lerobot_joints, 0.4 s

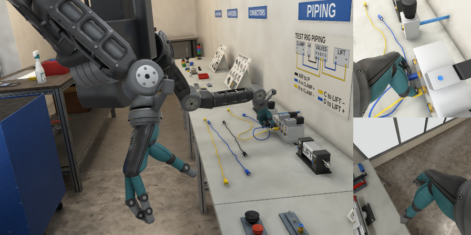R joints 13 142 -41 139 -99 47 -3, 323 -524 1132, 57 3 -82, -54 -74 -40, 96, tips 15 -12 123, 21 106 124, 4 106 125, -13 107 122. L joints 12 27 21 69 12 -71 96, 512 619 834, 51 -28 -81, 30 -83 47, 13, tips 17 -27 107, 17 -67 108, 6 -44 74, -10 -40 66. Torso joints 460. Base. Camera 502 -1007 1447, -29 91 -31, 96 27 -9
{"right_j1.pos": 12.8, "right_j2.pos": 141.7, "right_j3.pos": -41.1, "right_j4.pos": 139.4, "right_j5.pos": -98.9, "right_j6.pos": 46.8, "right_j7.pos": -2.5, "right_grip.pos": 100, "right_thumb_x.pos": 15.0, "right_thumb_y.pos": -11.9, "right_thumb_z.pos": 123.1, "right_index_x.pos": 21.1, "right_index_y.pos": 105.6, "right_index_z.pos": 124.2, "right_middle_x.pos": 3.9, "right_middle_y.pos": 106.2, "right_middle_z.pos": 125.3, "right_ring_x.pos": -12.5, "right_ring_y.pos": 106.7, "right_ring_z.pos": 121.6, "left_j1.pos": 11.5, "left_j2.pos": 27.2, "left_j3.pos": 21.2, "left_j4.pos": 68.9, "left_j5.pos": 11.7, "left_j6.pos": -71.2, "left_j7.pos": 95.9, "left_grip.pos": 14, "left_thumb_x.pos": 17.0, "left_thumb_y.pos": -27.3, "left_thumb_z.pos": 106.6, "left_index_x.pos": 17.2, "left_index_y.pos": -67.0, "left_index_z.pos": 108.0, "left_middle_x.pos": 6.5, "left_middle_y.pos": -43.9, "left_middle_z.pos": 73.6, "left_ring_x.pos": -9.8, "left_ring_y.pos": -40.5, "left_ring_z.pos": 65.9, "t1.pos": 460.3, "forward.pos": 0.0, "left.pos": 0.0, "turn_left.pos": 0.0}

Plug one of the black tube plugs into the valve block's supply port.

{"right_j1.pos": 12.8, "right_j2.pos": 141.7, "right_j3.pos": -41.1, "right_j4.pos": 139.4, "right_j5.pos": -98.9, "right_j6.pos": 46.8, "right_j7.pos": -2.6, "right_grip.pos": 100, "right_thumb_x.pos": 14.9, "right_thumb_y.pos": -11.9, "right_thumb_z.pos": 123.1, "right_index_x.pos": 21.1, "right_index_y.pos": 105.6, "right_index_z.pos": 124.3, "right_middle_x.pos": 3.9, "right_middle_y.pos": 106.2, "right_middle_z.pos": 125.3, "right_ring_x.pos": -12.6, "right_ring_y.pos": 106.7, "right_ring_z.pos": 121.6, "left_j1.pos": 3.0, "left_j2.pos": 27.9, "left_j3.pos": 24.9, "left_j4.pos": 82.3, "left_j5.pos": 16.2, "left_j6.pos": -75.2, "left_j7.pos": 90.5, "left_grip.pos": 14, "left_thumb_x.pos": 17.0, "left_thumb_y.pos": -26.7, "left_thumb_z.pos": 106.4, "left_index_x.pos": 17.2, "left_index_y.pos": -67.6, "left_index_z.pos": 107.8, "left_middle_x.pos": 6.5, "left_middle_y.pos": -43.8, "left_middle_z.pos": 74.5, "left_ring_x.pos": -9.8, "left_ring_y.pos": -40.7, "left_ring_z.pos": 65.7, "t1.pos": 460.3, "forward.pos": 0.0, "left.pos": 0.0, "turn_left.pos": 0.0}
